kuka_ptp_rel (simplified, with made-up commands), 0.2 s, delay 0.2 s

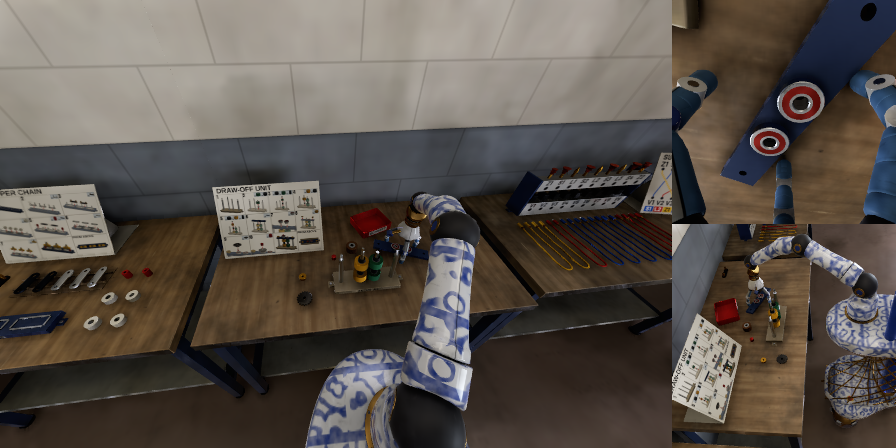R joints 28 62 16 61 -11 59 1, 636 -185 888, 2 8 -100, 97 -26 0, 124, tips 0 -70 147, 61 35 147, -61 35 147. Torso joints 591. Base. Camera 23 144 1621, 73 -6 -68, -8 -100 0

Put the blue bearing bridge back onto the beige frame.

PTP_REL {A1 -0.01, A2 0.05, A3 -0.01, A4 -0.08, A5 0.00, A6 0.04, A7 -0.01}
GRIP(124.7)
